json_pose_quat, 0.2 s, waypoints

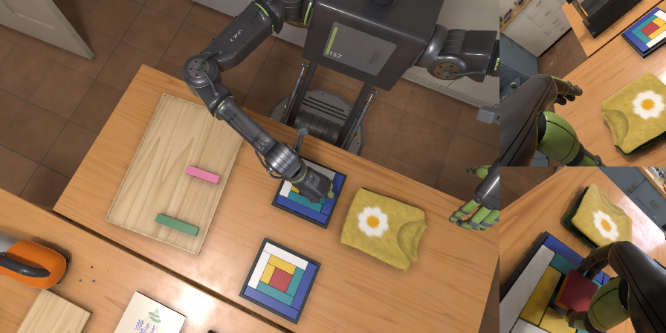R 439 46 49, 0 3 -100, 0 100 3, 47, tips 13 15 124, 24 77 125, 6 77 125, -10 43 56, -22 41 51. L 384 329 291, 0 0 -100, -100 0 0, 96, tips 15 12 123, 21 -106 124, 4 -106 125, -13 -107 122, -28 -104 102. Base. Camera 692 -32 1014, -24 -12 -96, -41 91 -1
{"right": {"position": [0.439, 0.046, 0.049], "rotation": [0.001, 0.000, -1.000, -0.015], "gripper": 0.047, "thumb": [0.013, 0.015, 0.124], "index": [0.024, 0.077, 0.125], "middle": [0.006, 0.077, 0.125], "ring": [-0.010, 0.043, 0.056], "little": [-0.022, 0.041, 0.051]}, "left": {"position": [0.384, 0.329, 0.291], "rotation": [0.001, 0.707, -0.707, 0.000], "gripper": 0.096, "thumb": [0.015, 0.012, 0.123], "index": [0.021, -0.106, 0.124], "middle": [0.004, -0.106, 0.125], "ring": [-0.013, -0.107, 0.122], "little": [-0.028, -0.104, 0.102]}, "base": [0.000, 0.000, 0.000]}

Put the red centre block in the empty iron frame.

{"right": {"position": [0.440, 0.046, 0.046], "rotation": [0.002, 0.002, -1.000, -0.014], "gripper": 0.032, "thumb": [0.014, 0.027, 0.123], "index": [0.023, 0.071, 0.124], "middle": [0.007, 0.071, 0.123], "ring": [-0.010, 0.044, 0.055], "little": [-0.021, 0.041, 0.052]}}
